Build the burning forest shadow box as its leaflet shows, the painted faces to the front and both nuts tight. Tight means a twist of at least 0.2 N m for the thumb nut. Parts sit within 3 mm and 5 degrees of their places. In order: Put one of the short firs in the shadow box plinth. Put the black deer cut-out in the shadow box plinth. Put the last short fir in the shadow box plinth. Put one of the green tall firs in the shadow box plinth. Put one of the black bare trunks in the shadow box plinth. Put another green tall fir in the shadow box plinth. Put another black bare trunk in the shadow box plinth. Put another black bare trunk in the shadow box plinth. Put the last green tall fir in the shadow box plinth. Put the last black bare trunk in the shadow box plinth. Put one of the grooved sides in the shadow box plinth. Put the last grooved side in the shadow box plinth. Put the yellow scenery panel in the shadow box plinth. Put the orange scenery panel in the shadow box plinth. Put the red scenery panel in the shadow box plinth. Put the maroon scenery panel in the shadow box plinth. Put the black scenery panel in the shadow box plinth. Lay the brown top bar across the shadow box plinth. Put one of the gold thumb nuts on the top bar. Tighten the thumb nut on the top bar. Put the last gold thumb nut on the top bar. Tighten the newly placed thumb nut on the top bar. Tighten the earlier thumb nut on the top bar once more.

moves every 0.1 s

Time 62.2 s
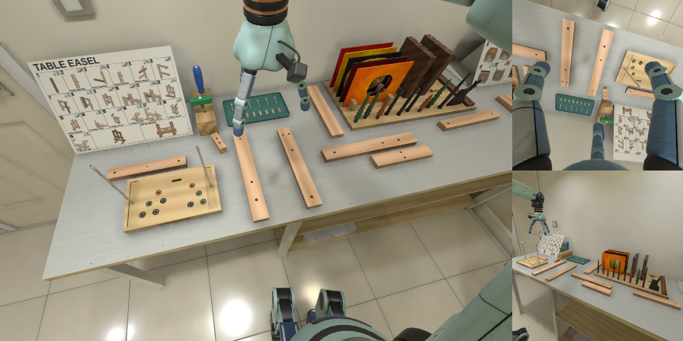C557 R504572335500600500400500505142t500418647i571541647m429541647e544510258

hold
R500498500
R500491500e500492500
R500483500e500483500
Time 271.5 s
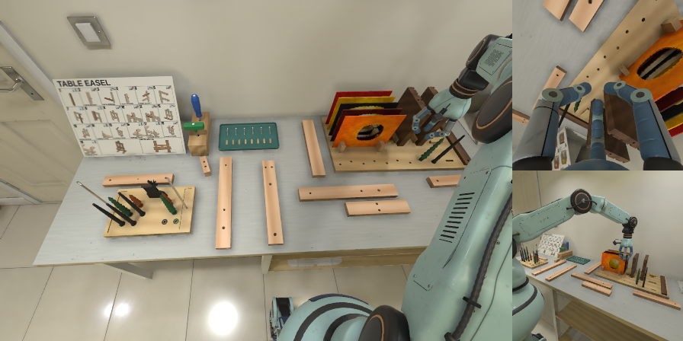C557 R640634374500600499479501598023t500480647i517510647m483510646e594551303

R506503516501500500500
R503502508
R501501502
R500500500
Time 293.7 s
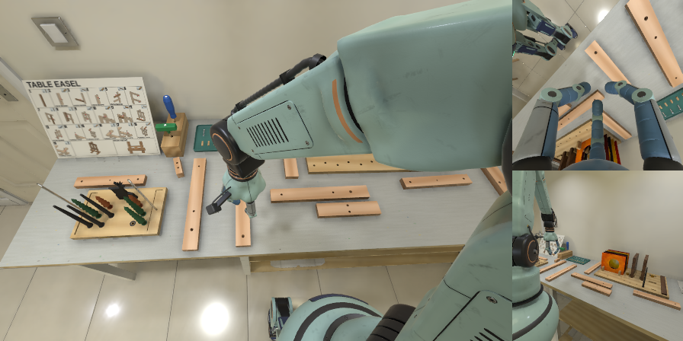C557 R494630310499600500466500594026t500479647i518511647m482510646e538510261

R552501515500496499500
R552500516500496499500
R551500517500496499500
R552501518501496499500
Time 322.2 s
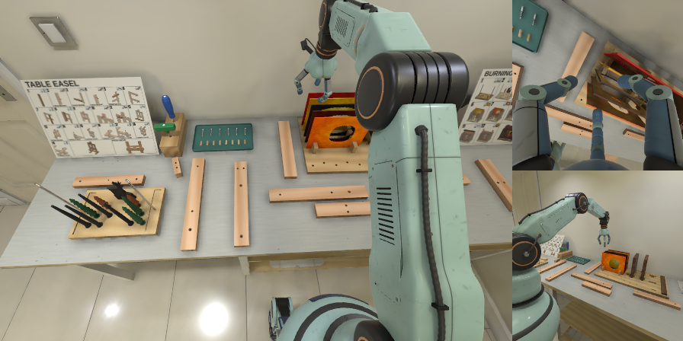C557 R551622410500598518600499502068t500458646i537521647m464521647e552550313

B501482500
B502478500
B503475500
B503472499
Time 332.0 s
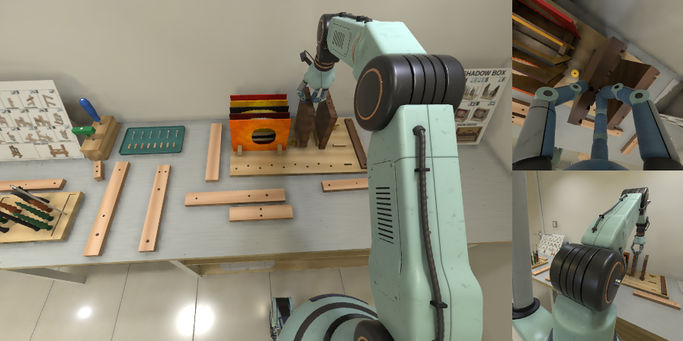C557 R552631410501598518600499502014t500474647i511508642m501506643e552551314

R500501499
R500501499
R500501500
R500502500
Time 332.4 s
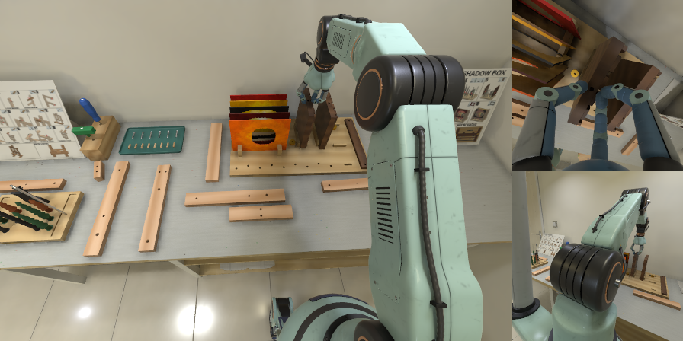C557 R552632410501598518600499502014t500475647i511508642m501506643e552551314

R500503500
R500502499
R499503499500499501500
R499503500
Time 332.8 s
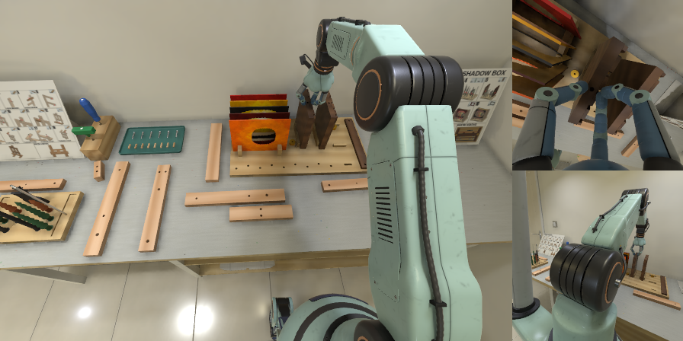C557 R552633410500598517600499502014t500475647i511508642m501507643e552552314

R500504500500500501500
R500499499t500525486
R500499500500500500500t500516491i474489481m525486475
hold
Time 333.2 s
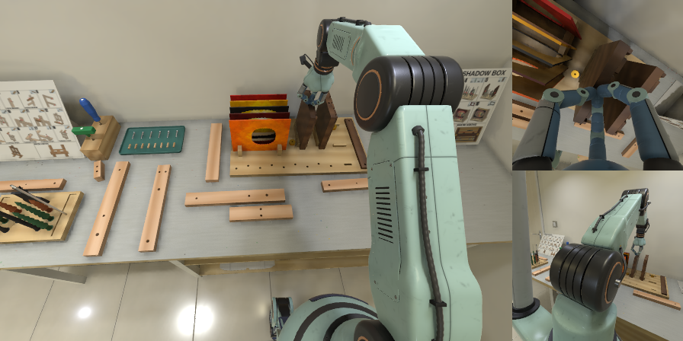C557 R552634410500598518600500503000t500489641i510501641m501499641e552552314

Rt500517490m526486475
Ri473489480
Rm526485474
Rt500518489m527485473
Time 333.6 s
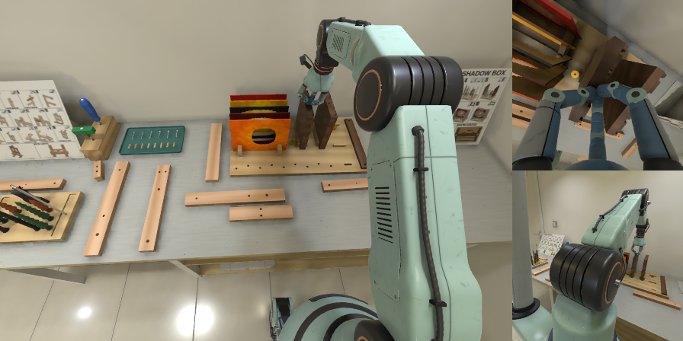C557 R552634410500598518600500503000t500489641i510501641m501499642e552552314

Rt500492505i504507505m495503504
Rt500485505i512511505m479513505
Rt500474505i522516504m470518504
Rt500470503i522515502m464521502
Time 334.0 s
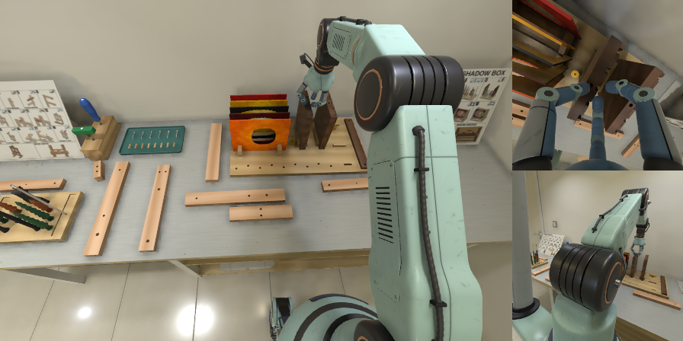C557 R552633410500598518600500503033t500473646i524513646m483510646e552552314

Rt500472501m468518501
Rt500479500m485508500
Rt500496500m496502500
Rt500506500m502499501
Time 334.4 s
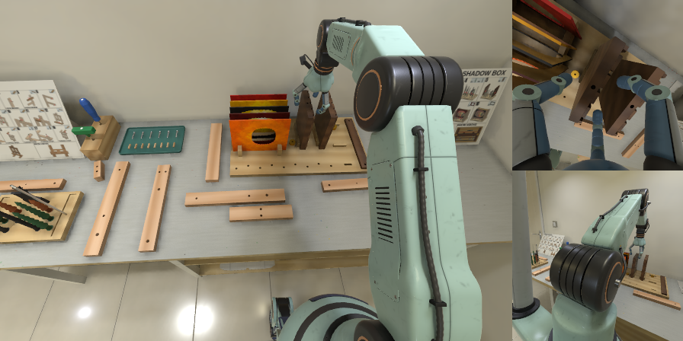C557 R552634410500598518600500503073t500451646i535521647m462522646e552552314

hold
Rt500505500
hold
hold
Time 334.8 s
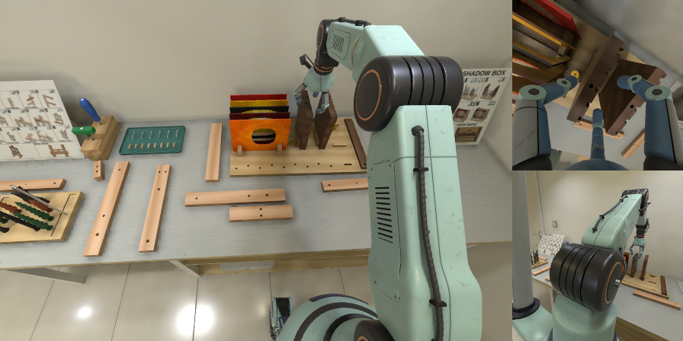C557 R552634410500598518600500503067t500458647i535521647m464521647e552552314

Rt500501500
hold
hold
hold
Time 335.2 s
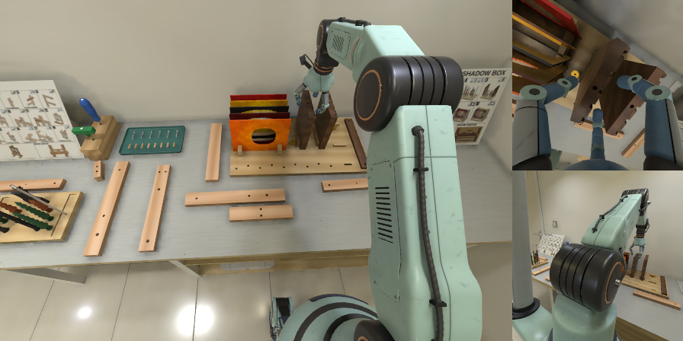C557 R552634410500598518600500503067t500459647i535521647m464521647e552552314

hold
hold
hold
hold
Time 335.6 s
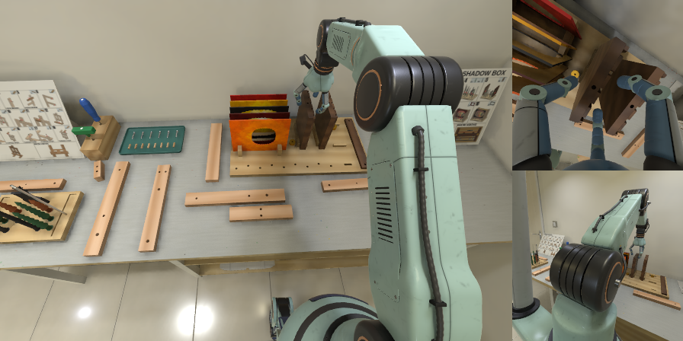C557 R552634410500598518600500503067t500459647i535521647m464521647e552552314

hold
hold
hold
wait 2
R501502500
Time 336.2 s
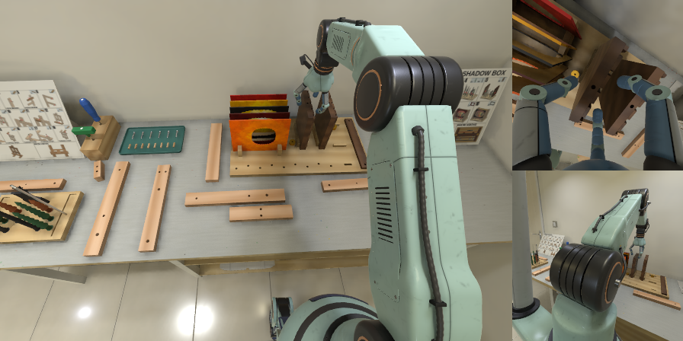C557 R552634410500598518600500503067t500459647i535521647m464521647e552552314

R501503501t500501500i498499500m502499500
R500506501i500499500m501499500
R500509501i499499500
R499512501t500501500
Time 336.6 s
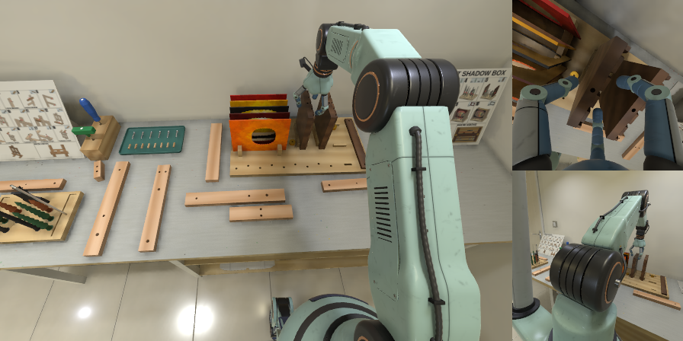C557 R552637410500598518600500503065t500459647i535520647m465520647e552553315

R499513500i499499500m502499500
R499511500t500501500i499500500m501500500
R500509500
R500507501
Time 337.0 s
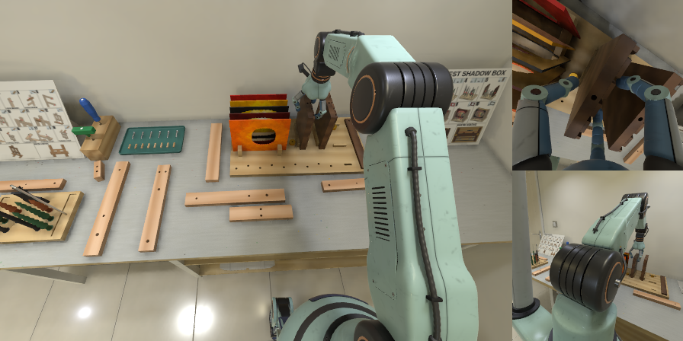C557 R551641410500598518600500503063t500460647i534520647m466520647e552555316

R500504501
R499502500
R499501500
hold
hold
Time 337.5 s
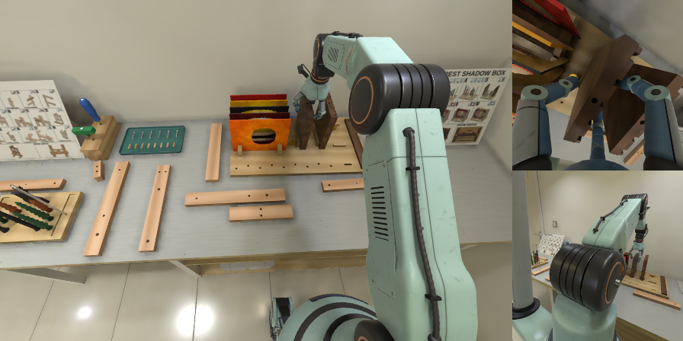C557 R551642411500598518600500503063t500460647i534520647m466520647e552556316

Rt500505500i495497500m505497500
hold
Rt500505500m505497500
Rt500505500i495497500m505497500
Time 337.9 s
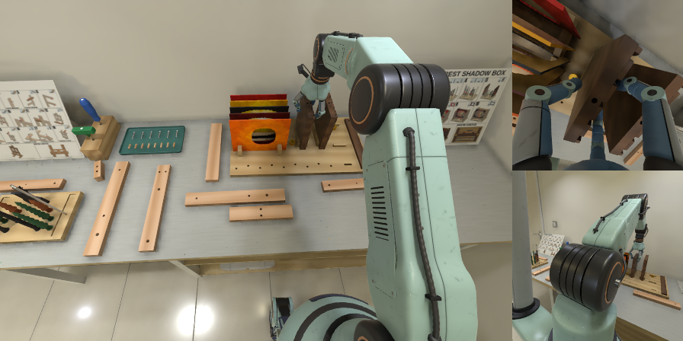C557 R551642411500598518600500503052t500466647i529517647m471517647e552556316

Rt500505500i495497500m505497500
Rt500505500i495497500m505497500
Rt500505500i495497500m505497500
Rt500505500i495497500m505497500
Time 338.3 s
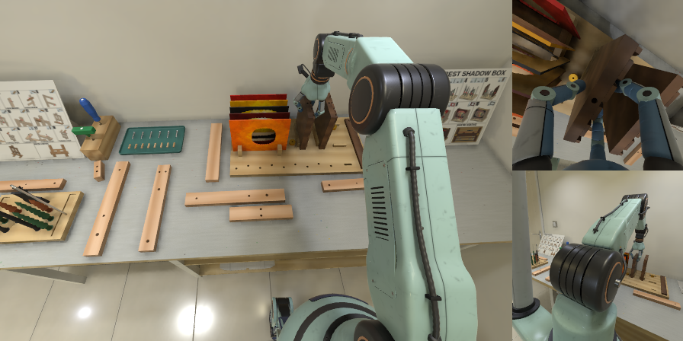C557 R551642411500598518600500503039t500472647i523514647m477514647e552556316

Rt500505500i495497500m505497500
Rt500505500i495497500m505497500
Rt500501500i495497500m503498500
Ri495496499m500499499
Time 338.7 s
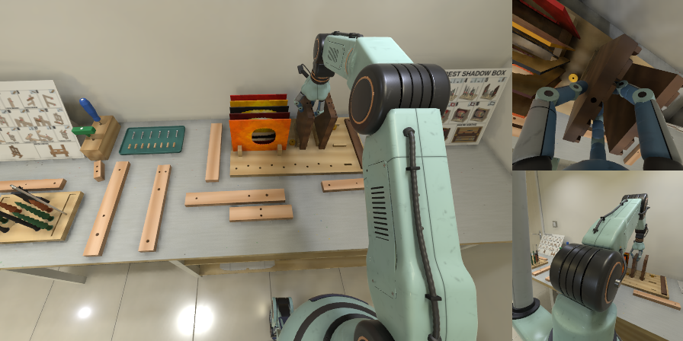C557 R551642411500598518600500503031t500474647i519512647m481512647e552556316

Rt500499499i494496499
Ri495496499
Rt500508497i493495496m509494496
Rt500521491i481487487m523487487
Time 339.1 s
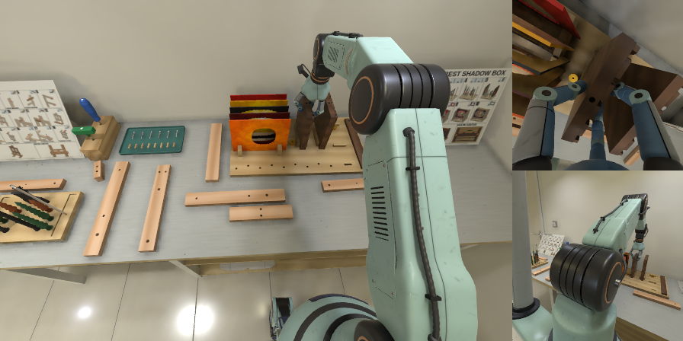C557 R551642411500598518600500503025t500474646i513510646m484510645e552556316

Rt500531485i471481476m533481477
Rt500532482i473479476m527480478
Rt500533481i481480482m517481485
Ri482479482m515480485
Rt500531483
Ri483478482m515479485
hold
R500499500t500532482i484477483m514478485
R500498499
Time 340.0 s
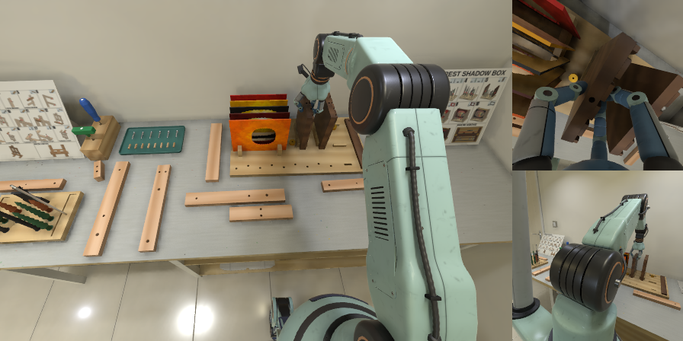C557 R551642411500598517600500503014t500475646i506509642m495509641e552556316

R501496499i485477483m512478486
R501493499
R500491499i486477483m511477486
R499491499t500533481i487476484
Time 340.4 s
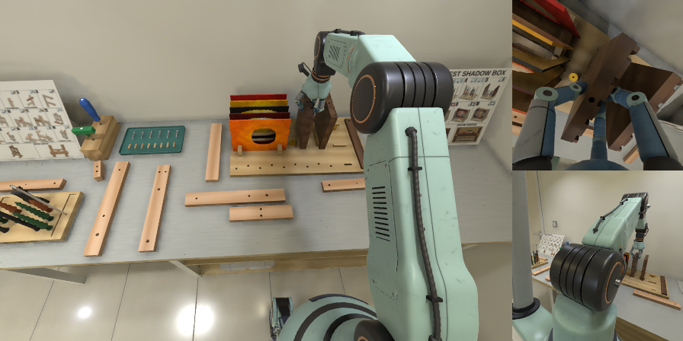C557 R551640410500598518600500503014t500475646i505508642m494508642e552554316

R499490499
R499490500i488476485m510477487
R499490500m509477488
R500490499
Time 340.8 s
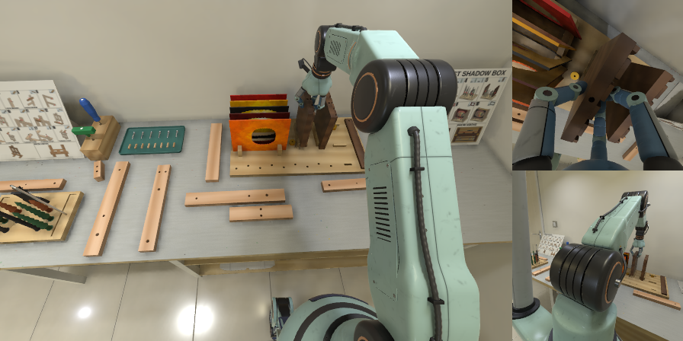C557 R551637410500598518600500503014t500475646i505508643m494508642e552553315

R500491499t500533480i490475485m508476488
R500492499
R500493499i491475486m507476488
R501493500t500534480m506476489
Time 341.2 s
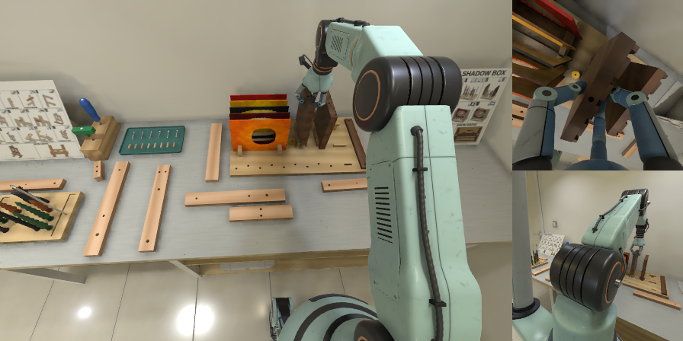C557 R551634410500598518600500503014t500474646i506507643m494507642e552552314

R501495500i492475487m505476489
R500496499
hold
hold
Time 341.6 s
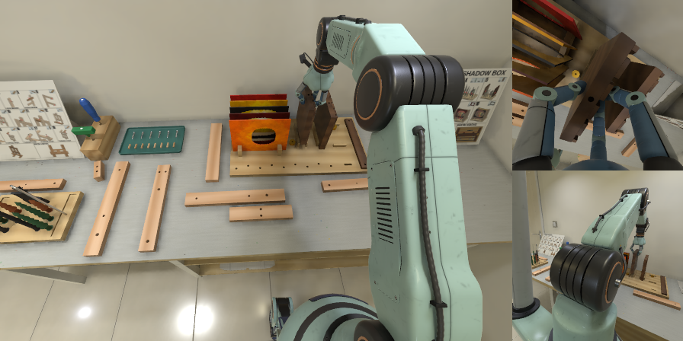C557 R551632410500598518600500503014t500473646i505507643m494507642e552551314

hold
hold
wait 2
Rt500535479m504476490
hold
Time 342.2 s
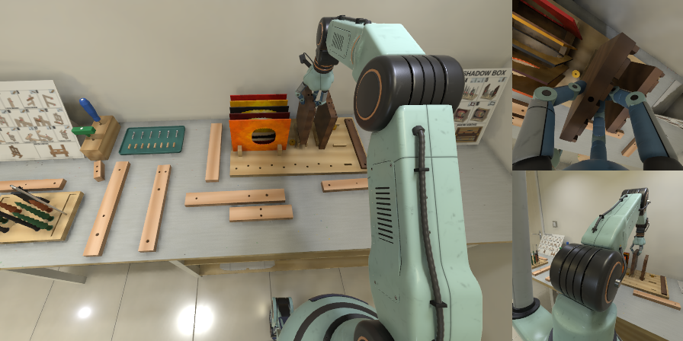C557 R551632410500598518600500503014t500473646i505507643m494507642e552551314

R500498498
R500497495
R501495491
R502495485
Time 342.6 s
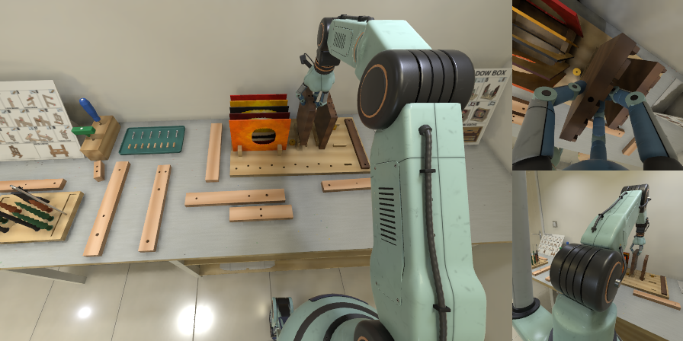C557 R551632407500598518600500503014t500473646i505507643m493507642e552549312

R502493479
R502492474500499500500
R503490470
R502489467
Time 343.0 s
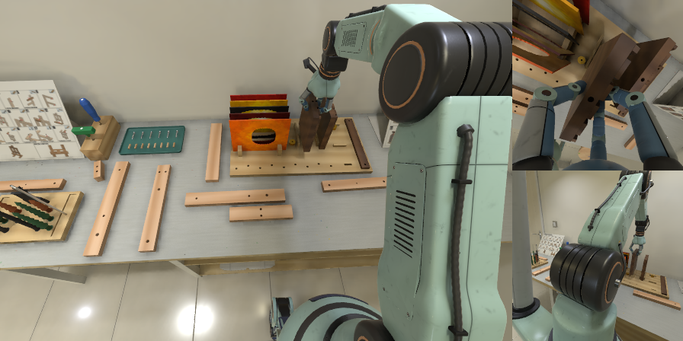C557 R552628395500598518600500503014t500473646i505507643m493507642e553537304

R501489466499499501500t500536478i493476488
R502490467
R502490468500499500500
R500489468500499500500
